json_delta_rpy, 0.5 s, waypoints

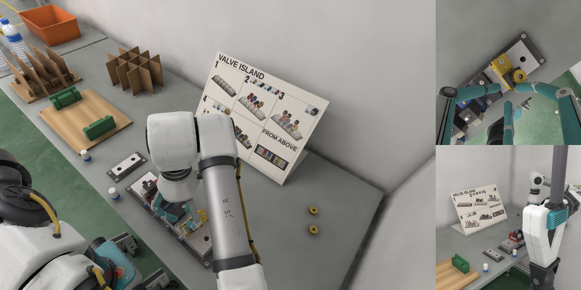R 292 -300 114, -1 1 -100, -94 -35 1, 29, tips 0 -21 199, 18 10 199, -19 10 200. Base. Camera 134 -532 696, 51 42 -75, 65 -76 2

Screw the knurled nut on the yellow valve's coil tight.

{"arm": {"position": {"x": 3.0, "y": 6.7, "z": -3.3}, "rotation": {"roll": 0.7, "pitch": -0.1, "yaw": 0.1}, "grip": 0.14, "thumb": {"thumb_x": 0.0, "thumb_y": -0.3, "thumb_z": -0.2}, "index": {"index_x": -3.2, "index_y": -10.1, "index_z": -0.1}, "middle": {"middle_x": 0.3, "middle_y": -0.2, "middle_z": -0.5}}}
